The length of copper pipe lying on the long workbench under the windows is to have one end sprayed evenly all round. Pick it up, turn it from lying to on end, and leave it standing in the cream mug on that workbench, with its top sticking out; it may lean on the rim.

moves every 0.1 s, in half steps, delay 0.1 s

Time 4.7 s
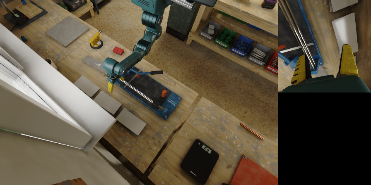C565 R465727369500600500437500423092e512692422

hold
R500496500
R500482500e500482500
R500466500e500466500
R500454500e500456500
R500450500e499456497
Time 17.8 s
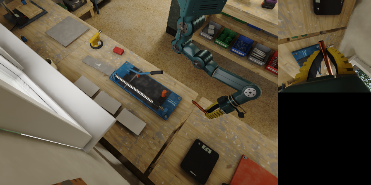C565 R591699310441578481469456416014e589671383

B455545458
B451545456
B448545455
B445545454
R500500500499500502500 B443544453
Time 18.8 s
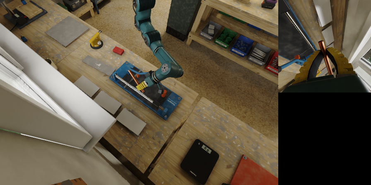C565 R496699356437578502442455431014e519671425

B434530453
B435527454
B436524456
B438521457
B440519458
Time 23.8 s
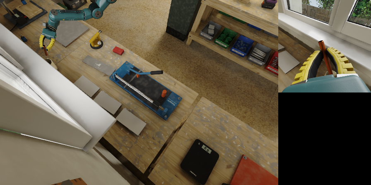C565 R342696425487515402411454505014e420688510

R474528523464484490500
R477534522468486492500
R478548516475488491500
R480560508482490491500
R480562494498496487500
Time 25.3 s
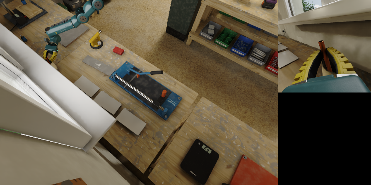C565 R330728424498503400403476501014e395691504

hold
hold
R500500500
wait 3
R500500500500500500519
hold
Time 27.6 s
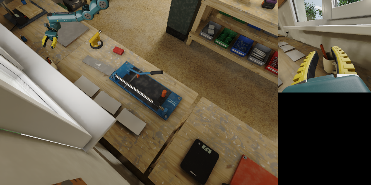C565 R331716449498503400403476501042e405693514

hold
hold
hold
hold
hold
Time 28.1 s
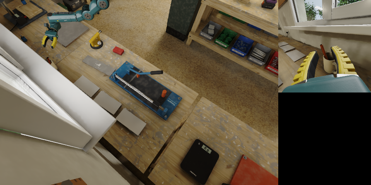C565 R331716449498503400403476501042e405693514

hold
hold
hold
hold
hold
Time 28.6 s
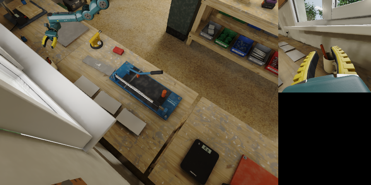C565 R331716449498503400403476501042e405693514

done
